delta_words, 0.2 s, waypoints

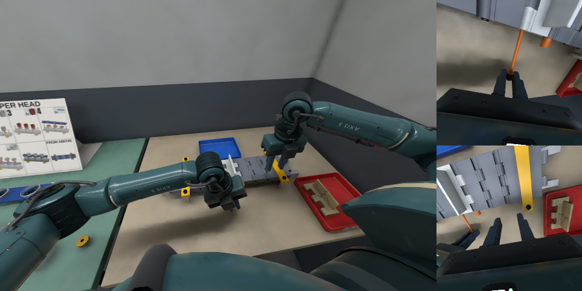R 188 362 328, 0 100 0, 99 0 16, 34. L 51 452 236, 34 94 5, 93 -34 15, 14. Base. Camera 493, 0 64 77, 100 0 0

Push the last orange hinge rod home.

L left 1 away 5 tipaway 0 close 14
